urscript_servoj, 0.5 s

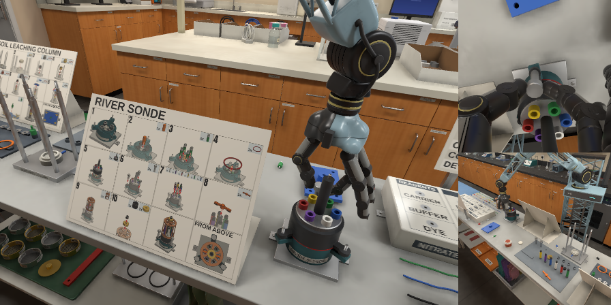R joints 38 52 -23 92 28 42 45, 496 -585 128, 0 0 -100, -48 -88 0, 18, tips 0 -22 176, 30 99 175, 0 20 178, -30 99 175. Torso joints 604. Base. Camera 3 -413 480, 86 6 -51, 11 -99 6
servoj([0.6566, 0.9043, -0.4020, 1.6024, 0.4809, 0.7352, 0.7928])
rq_move(224)
set_thumb([0.000, -0.022, 0.176])
set_index([0.030, 0.099, 0.175])
set_middle([0.000, 0.020, 0.178])
set_ring([-0.030, 0.099, 0.175])
set_torso([0.604])
set_base([0.000, 0.000, 0.0000])

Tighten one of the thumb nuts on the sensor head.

servoj([0.6181, 0.9170, -0.4557, 1.6009, 0.5289, 0.7504, 0.9721])
rq_move(249)
set_thumb([0.000, -0.016, 0.174])
set_index([0.030, 0.098, 0.175])
set_middle([0.000, 0.010, 0.175])
set_ring([-0.030, 0.095, 0.176])
